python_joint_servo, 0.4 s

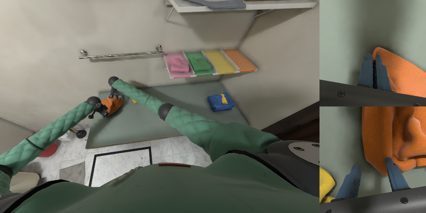R joints 45 -11 -52 54 30 -88 61, 823 263 820, 2 6 -100, 23 97 6, 42. L joints 23 53 -46 105 49 -80 -10, 662 374 806, 9 0 -100, 76 65 7, 3. Torso joints 854. Base. Head -9 54. Camera 136 -2 1603, 57 -9 -82, -15 -99 1
right.servo_j([0.794, -0.185, -0.915, 0.950, 0.531, -1.539, 1.062])
right.gripper.move(0.042)
left.servo_j([0.406, 0.922, -0.802, 1.830, 0.858, -1.394, -0.179])
left.gripper.move(0.003)
torso.move(0.854)
base.move(0.000, 0.000, 0.000)
head.move(-0.151, 0.949)

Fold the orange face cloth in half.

right.servo_j([0.798, -0.197, -0.915, 0.918, 0.534, -1.517, 1.042])
left.servo_j([0.406, 0.922, -0.803, 1.830, 0.858, -1.394, -0.181])
head.move(-0.152, 0.947)
